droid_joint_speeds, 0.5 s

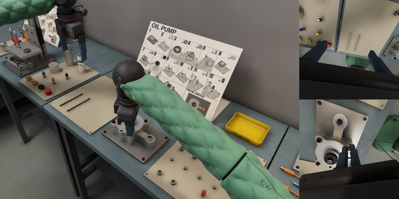R joints 82 31 -74 118 -91 104 146, 627 -4 852, 0 0 -100, -87 -50 0, 9. L joints 99 62 -79 110 100 -106 50, 699 361 983, -1 0 -100, 0 -100 0, 110. Torso joints 457. Base. Camera 252 -380 1388, 62 50 -61, 64 -77 3

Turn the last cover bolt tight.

[0.00, 0.00, 0.00, 0.00, 0.00, 0.00, 0.01, 0.86, 0.00, 0.00, 0.00, 0.00, 0.00, 0.00, 0.00, 0.00, 0.000, 0.000, 0.000, 0.000]
